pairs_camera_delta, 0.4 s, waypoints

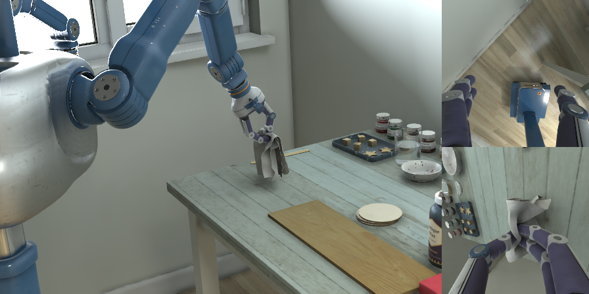R 123 -34 1876, 47 74 48, -76 62 -20, 0, tips 0 -4 145, 12 11 144, -12 8 147. L -440 -123 2117, 8 94 34, 95 4 -32, 126, tips 0 75 145, 12 -74 147, -12 -74 147. Camera 759, -8 -94 -34

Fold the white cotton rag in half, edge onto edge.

R: position x=+52 y=-12 z=+25 rotation rx=-4.8 ry=-3.3 rz=+9.0 thumb thumb_x=+0 thumb_y=+19 thumb_z=-12 index index_x=+0 index_y=-8 index_z=-3 middle middle_x=+0 middle_y=-21 middle_z=-10 | L: position x=+1 y=+0 z=+0 rotation rx=+0.1 ry=+0.0 rz=+0.0
